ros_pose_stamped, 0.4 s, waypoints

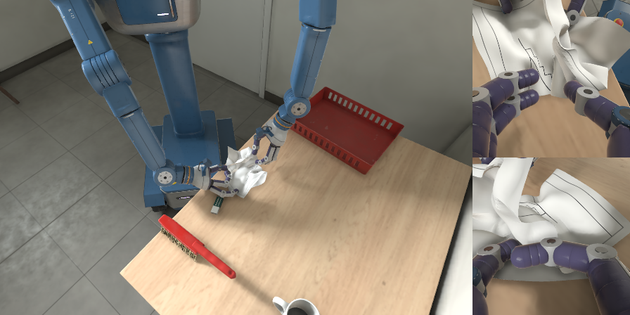R 501 194 17, 0 92 -39, 99 5 12, 31, tips 0 -39 146, 12 -20 112, -12 37 147. L 445 288 66, 9 -46 -88, -96 -29 5, 24, tips 0 21 146, 12 -20 147, -12 -20 147. Camera 997 153 799, -60 6 -80, 13 99 -2
right_pose: {position: {x: 0.5006, y: 0.1940, z: 0.0166}, orientation: {x: -0.550, y: -0.628, z: -0.415, w: 0.362}}
right_gripper: {position: 0.0306}
right_thumb: {thumb_x: 0.0000, thumb_y: -0.0394, thumb_z: 0.1456}
right_index: {index_x: 0.0115, index_y: -0.0200, index_z: 0.1116}
right_middle: {middle_x: -0.0115, middle_y: 0.0367, middle_z: 0.1465}
left_pose: {position: {x: 0.4451, y: 0.2878, z: 0.0656}, orientation: {x: 0.783, y: -0.573, z: 0.179, w: 0.162}}
left_gripper: {position: 0.0237}
left_thumb: {thumb_x: 0.0000, thumb_y: 0.0210, thumb_z: 0.1458}
left_index: {index_x: 0.0115, index_y: -0.0199, index_z: 0.1466}
left_middle: {middle_x: -0.0115, middle_y: -0.0197, middle_z: 0.1467}

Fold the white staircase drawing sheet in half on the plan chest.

right_pose: {position: {x: 0.4996, y: 0.1936, z: 0.0120}, orientation: {x: -0.556, y: -0.626, z: -0.407, w: 0.366}}
right_gripper: {position: 0.0314}
right_thumb: {thumb_x: 0.0000, thumb_y: -0.0395, thumb_z: 0.1456}
right_index: {index_x: 0.0115, index_y: -0.0201, index_z: 0.1114}
right_middle: {middle_x: -0.0115, middle_y: 0.0385, middle_z: 0.1473}
left_pose: {position: {x: 0.4451, y: 0.2855, z: 0.0586}, orientation: {x: 0.784, y: -0.572, z: 0.184, w: 0.156}}
left_gripper: {position: 0.0236}
left_thumb: {thumb_x: 0.0000, thumb_y: 0.0210, thumb_z: 0.1459}
left_index: {index_x: 0.0115, index_y: -0.0195, index_z: 0.1469}
left_middle: {middle_x: -0.0115, middle_y: -0.0201, middle_z: 0.1468}
